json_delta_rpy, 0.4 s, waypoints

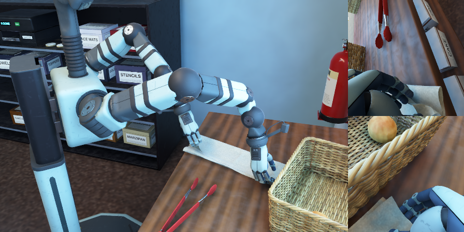R 540 -473 37, 60 -2 -80, -69 -52 -50, 26, tips 13 20 104, 18 59 105, 3 59 105, -10 59 102. L 402 -185 46, 35 15 -92, 13 97 21, 27, tips 12 -20 104, 18 -59 106, 3 -59 106, -11 -60 103. Camera -61 -1083 673, 36 81 -46, 91 -42 -4

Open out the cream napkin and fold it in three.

{"right": {"position": {"x": 2.8, "y": 12.2, "z": 26.5}, "rotation": {"roll": -5.5, "pitch": 7.9, "yaw": 3.0}, "grip": 0.34, "thumb": {"thumb_x": 0.1, "thumb_y": -0.6, "thumb_z": 0.0}, "index": {"index_x": 0.0, "index_y": 0.4, "index_z": 0.0}, "middle": {"middle_x": 0.0, "middle_y": 0.3, "middle_z": 0.0}, "ring": {"ring_x": 0.0, "ring_y": 0.9, "ring_z": 0.0}}, "left": {"position": {"x": 2.8, "y": 4.7, "z": 24.3}, "rotation": {"roll": -3.3, "pitch": 4.9, "yaw": -6.1}, "grip": 0.37, "thumb": {"thumb_x": 0.1, "thumb_y": 0.8, "thumb_z": 0.0}, "index": {"index_x": 0.0, "index_y": -0.4, "index_z": 0.0}, "middle": {"middle_x": 0.0, "middle_y": -1.5, "middle_z": 0.0}, "ring": {"ring_x": 0.0, "ring_y": -0.4, "ring_z": 0.0}}}
